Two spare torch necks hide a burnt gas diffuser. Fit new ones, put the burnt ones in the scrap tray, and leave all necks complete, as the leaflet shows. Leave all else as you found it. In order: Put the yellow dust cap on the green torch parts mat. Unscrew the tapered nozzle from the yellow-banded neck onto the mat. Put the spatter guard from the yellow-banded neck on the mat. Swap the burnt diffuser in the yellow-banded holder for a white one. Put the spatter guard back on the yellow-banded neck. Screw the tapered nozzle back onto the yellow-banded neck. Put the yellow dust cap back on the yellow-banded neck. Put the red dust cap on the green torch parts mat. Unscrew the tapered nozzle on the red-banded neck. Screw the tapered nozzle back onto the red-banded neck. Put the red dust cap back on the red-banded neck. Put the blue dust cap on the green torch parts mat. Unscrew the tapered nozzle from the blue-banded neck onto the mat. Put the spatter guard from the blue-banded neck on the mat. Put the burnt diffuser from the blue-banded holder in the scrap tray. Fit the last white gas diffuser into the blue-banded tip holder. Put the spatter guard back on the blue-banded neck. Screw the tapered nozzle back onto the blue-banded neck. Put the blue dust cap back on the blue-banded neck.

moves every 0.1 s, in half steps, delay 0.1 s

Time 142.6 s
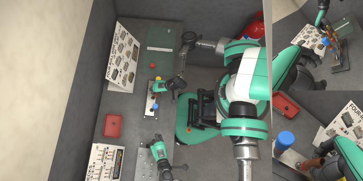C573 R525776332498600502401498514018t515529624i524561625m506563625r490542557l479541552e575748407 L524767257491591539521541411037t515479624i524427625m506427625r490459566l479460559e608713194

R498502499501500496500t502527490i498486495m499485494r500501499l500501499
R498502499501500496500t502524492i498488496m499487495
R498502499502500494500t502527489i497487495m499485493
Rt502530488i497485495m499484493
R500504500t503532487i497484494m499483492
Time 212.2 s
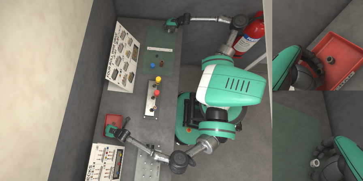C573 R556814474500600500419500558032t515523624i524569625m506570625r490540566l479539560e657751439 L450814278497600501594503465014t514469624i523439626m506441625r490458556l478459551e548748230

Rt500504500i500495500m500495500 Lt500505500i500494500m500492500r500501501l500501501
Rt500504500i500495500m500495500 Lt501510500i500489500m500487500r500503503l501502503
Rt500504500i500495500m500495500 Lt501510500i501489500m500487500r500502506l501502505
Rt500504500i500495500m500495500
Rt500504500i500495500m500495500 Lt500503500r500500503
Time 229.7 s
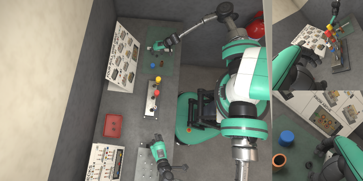C573 R530809419500600500401500513042t515518624i524575625m507575626r490540566l479539559e629734447 L524767257490591540520541411040t515481624i524426626m506426625r490460566l478461560e610728193

R502528501
R498510499
hold
hold
hold
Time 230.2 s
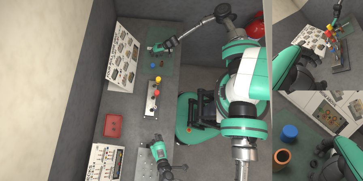C573 R530815419499600500401499513042t515518624i524575625m507575626r490540566l479539559e627735447 L524766257490591540520541411040t515481624i524426626m506426625r490460566l478461560e610729193

R501500498t500505500i500495500m500494500
hold
R503502499t500505500i500495500m500494500
Rt500504500i500495500m500494500
R500500500t499504500i500495500m500494500
Rt499504500i500495500m500494500
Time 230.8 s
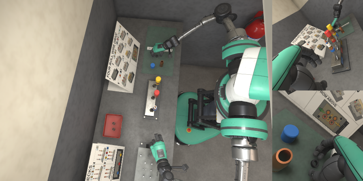C573 R530815419499600500401499513030t516523624i524569625m507568626r490540566l479539559e628736447 L524767257490591540520541411040t515481624i524426626m506426625r490460566l478461560e610729193

Rt500505500i500495500m500494500
Rt500505500i500495500m500494500
Rt500506500i500495500m500494500
Rt500506500i500495500m500494500
Rt500507499i500495500m500494499
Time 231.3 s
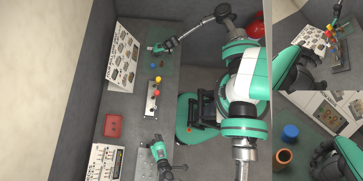C573 R530815419499600500401499513017t515528625i524561625m507559626r490540566l479539559e627736447 L524767257490591540520541411040t515481624i524426626m506426625r490460566l478461560e610729193

Rt500502499i500495500m500499499
Rt500504499i500498500m500497499
Rt500510498i499498499m499495498
Rt501516496i499495498m499492497r500500497l500500498
Rt502520494i498493497m499490495
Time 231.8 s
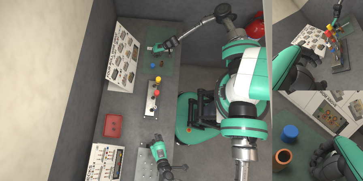C573 R530815419499600500401499513013t515529625i524558626m507557626r490540566l479539559e627736447 L524767257490591540520541411040t515481624i524426626m506426625r490460566l478461560e610729193

R502494501l501500497
R502482501i498492497m499490495r500500497l501501497
R501466498
R501454498t501518495r500500497l500500498
R500442500t500515495i499493497m500491496r499500497l500500498
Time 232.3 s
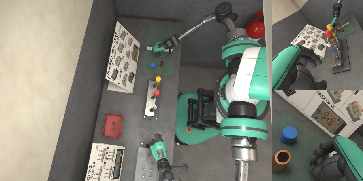C573 R530811419499600500401499513011t516531625i524558625m506556626r491540561l480540555e629734447 L524767257490591540520541411040t515481624i524426626m506426625r490460566l478461560e610729193

R497430501t500513496i499494498m500493497l500500498
R499420497r500501497l500501498
R499414491r500501498l500501498
R501410481t500514496i499493498m500492497
R503410469t500516495m500491496r500501499l500501499
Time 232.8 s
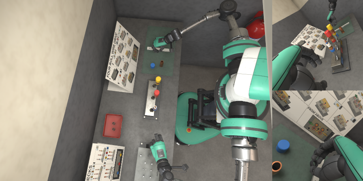C573 R530793418499600500401499513011t515531625i524558625m506556626r490541557l479540552e632730448 L524767257490591540520541411040t515481624i524426626m506426625r490460566l478461560e610729193

R503416458t500517495i498492497m500490496
R499420451t501518494i498492497m499490495r500501499l500501499
R497434439r499501499e463494497
R494456425
R494468414
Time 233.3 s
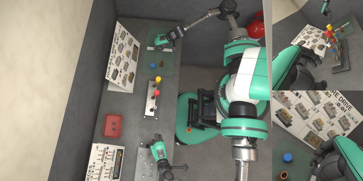C573 R530771406499600500401499513011t515531625i524557625m506556626r490542556l478542551e628728448 L524767257490591540520541411040t515481624i524426626m506426625r490460566l478461560e610729193

R496472409
R495472411
R495472412
R493476412
R493480410
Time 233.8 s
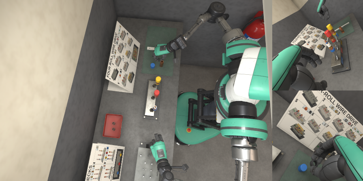C573 R529764383499600500401499513010t515531625i524557625m506556626r490542556l478542551e610729443 L524766257490591540520541411040t515481624i524426626m506426625r490460566l478461560e610729193

R492486409
R492492409
R488496408e425496444
R487496405
R487496405
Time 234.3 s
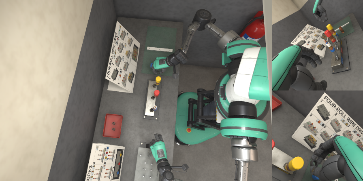C573 R526760359500600500401500513010t515531625i524557625m506556626r490542556l478542551e589730431 L524767257490591540520541411040t515481624i524426626m506426625r490460566l478461560e610729193

R491498405
R490498407
R491498411e451492426
R490498413
R491496411
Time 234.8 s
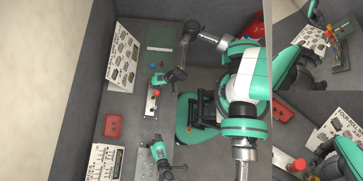C573 R523760335500600501401500513010t515531625i524557625m506556626r490542556l478542551e573729412 L524767257490591540520541411040t515481624i524426626m506426625r490460566l478461560e610728193

R494500414
R494500421
R492508435e483494442
R494522455
R497530473
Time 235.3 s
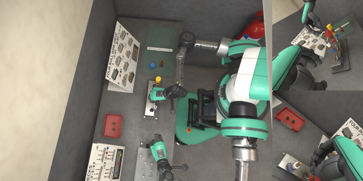C573 R521760313500600501401500513010t515531625i524557625m506556626r490542556l478542551e565728392 L524767257490591540520541411040t515481624i524426626m506426625r490460566l478461560e610728193

R500530487
R500522496
hold
hold
hold
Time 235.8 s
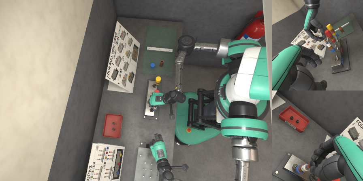C573 R520767309499600500401499513010t515531625i524557625m506556626r490542556l478542551e565730389 L524767257490591540520541411040t515481624i524426626m506426625r490460566l478461560e610728193

R504502501t500517495i498491497r500501500
R506506502501502503500
R506510502503502503500
R504510500503500503500
R503512497504498501500
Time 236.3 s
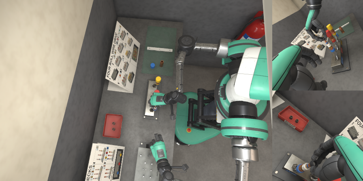C573 R521768310498600502401497514010t514531625i524557625m506556626r490543556l478542551e565731389 L524767257490591540520541411040t515481624i524426626m506426625r490460566l478461560e610728193

R503512499
R502514501
R502514501
R500512500
R500512500
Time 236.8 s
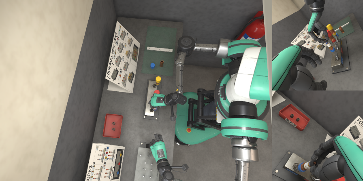C573 R522771309497600503401497513010t514531625i524557625m506556626r490543556l478542551e565732389 L524767257490591540520541411040t515481624i524426626m506426625r490460566l478461560e610728193

R500512500t502515496i498493497m500492496
R500512500
R499510502
R501508503
R502506501
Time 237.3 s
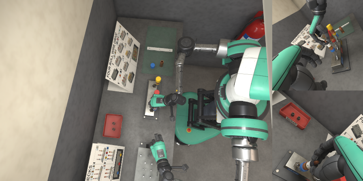C573 R521775310497600503401497513011t515531625i523557625m507556626r490543556l478542551e565734389 L524767257490591540520541411040t515481624i524426626m506426625r490460566l478461560e610728193

R502504501
R502504501t501517495i499492497m499491496
Rt501518494i499491497
hold
hold
R500502500
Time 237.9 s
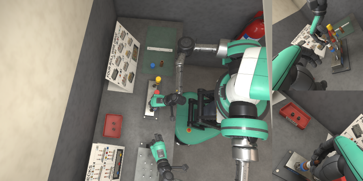C573 R522775310497600503401497513010t515531625i524557625m506556626r490543556l478542551e565734389 L524767257490591540520541411040t515481624i524426626m506426625r490460566l478461560e610728193

R498502499
hold
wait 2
Rt500513496i498493497m500493497
Rt500504499i499498499m500498499
Rt500499500i500501500m500501500
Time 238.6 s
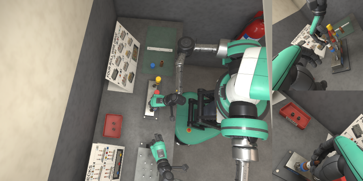C573 R521775309497600503401497513010t515531625i524557625m506556626r490543556l478542551e565734389 L524766257490591540520541411040t515481624i524426626m506426625r490460566l478461560e610728193

Rt500499500i500502500
Rt500499500i500502500m500502500
Rt500498500i500502500m500502500
Rt500495500i500506500m500507500r500499501l500499501
Rt500490499i500511500m500514499r500499502
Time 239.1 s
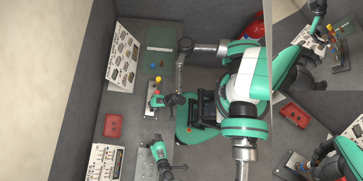C573 R521775309497600503401497513018t515527625i524561625m506560626r490543556l478542551e565734389 L524767257490591540520541411040t515481624i524426626m506426625r490460566l478461560e610728193

Rt500487499i500516500m500517499r500498506l501498505
Ri500514500m500514499r500499504l501499504
Rt500495500i500508500m500508500l501498504
Rr500498503l501498503
Rr500498503
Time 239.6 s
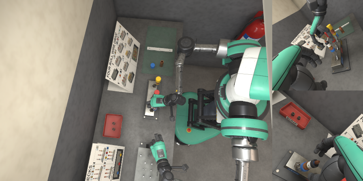C573 R521775309497600503401497513048t515515624i524578625m507578625r490541561l479539556e565734389 L524767257490591540520541411040t515481624i524426626m506426625r490460566l478461560e610728193

Rr500499503l500500502
Rr500500502
hold
Rr500501501l500501501
Rr500501501
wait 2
R501484498
